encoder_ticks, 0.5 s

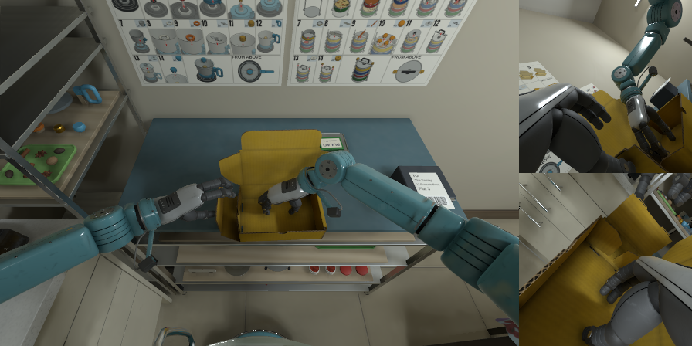R joints 44 23 -60 77 73 -56 -55, 456 -57 18, 7 0 -100, 5 100 1, 49, tips 15 16 124, 21 82 126, 4 79 125. L joints 23 52 -56 106 -11 17 48, 410 88 138, 41 -62 -67, -24 63 -74, 61, tips 19 -5 124, 21 -80 125, 4 -81 125. Torso joints 392. Base. Head 0 52. Camera 116 0 622, 62 0 -79, 0 -100 0
2549,2314,1363,2921,2877,1410,1426,49,15,16,124,21,82,126,4,79,125,2307,2638,1409,3256,1923,2243,2589,61,19,-5,124,21,-80,125,4,-81,125,392,0,0,2048,2048,2640

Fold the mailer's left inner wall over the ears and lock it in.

2548,2309,1356,2913,2866,1410,1430,50,15,15,124,22,81,126,4,79,125,2318,2632,1452,2985,1892,2566,2588,52,15,-14,124,21,-81,125,4,-81,125,392,0,0,2048,2050,2640
